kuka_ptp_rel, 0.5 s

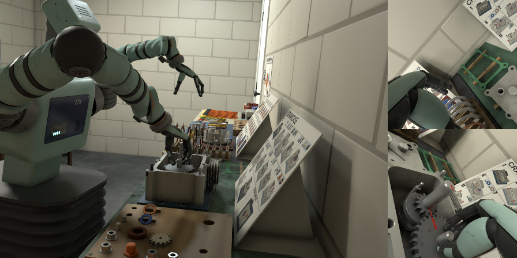R joints 120 45 -99 120 75 -56 93, 451 39 970, 7 2 -100, 76 65 7, 15, tips 14 25 105, 21 55 106, 4 52 105. L joints 89 136 -57 128 130 -80 54, 352 424 1132, 0 0 -100, -99 -16 0, 81, tips 13 10 103, 18 -89 104, 3 -90 105. Torso joints 199. Camera 741 -872 1241, -26 95 -18, 96 28 6

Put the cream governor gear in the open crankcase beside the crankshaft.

R: PTP_REL {A1 1.53, A2 0.66, A3 0.51, A4 -0.29, A5 2.74, A6 0.18, A7 -1.70}
R: GRIP(14.3)
R: SET_thumb({thumb_x -0.6, thumb_y 1.3, thumb_z 0.0})
R: SET_index({index_x -2.5, index_y -1.1, index_z 0.2})
